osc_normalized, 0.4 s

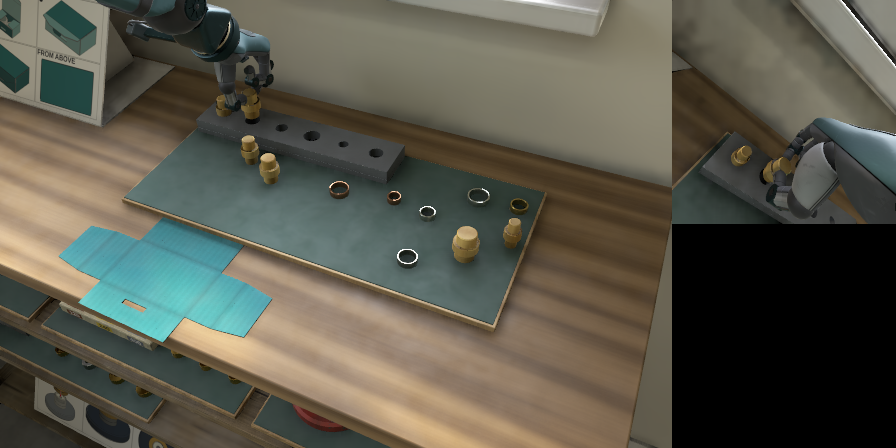R 688 71 65, 0 0 -100, 100 9 0, 8, tips 18 30 107, 18 62 108, 7 45 64. Camera 170 -525 584, 53 46 -71, 62 -79 -5

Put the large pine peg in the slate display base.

[-0.005, 0.005, -0.061, 0.000, 0.000, 0.000, 1.00, 0.000, 0.000, 0.000, 0.000, 0.000, 0.000, 0.000, 0.000, 0.000]
